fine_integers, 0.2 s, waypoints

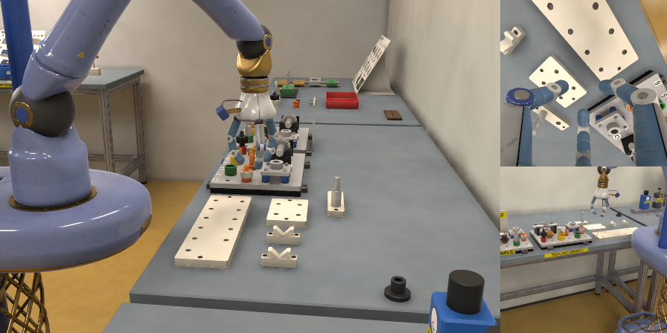R 420 215 112, 0 0 -100, -35 94 0, 47, tips 0 -31 146, 27 16 146, -27 15 146. Base. Camera 574 -897 446, -14 94 -30, 99 15 -1
41951,21509,11174,-5516,30921,20,4686,0,-3140,14635,2744,1590,14646,-2709,1544,14619,0,0,0

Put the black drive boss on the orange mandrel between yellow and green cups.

43673,19315,11078,-5508,30922,17,3894,0,-2734,14635,2216,1237,14546,-2310,1344,14619,3,-6,0
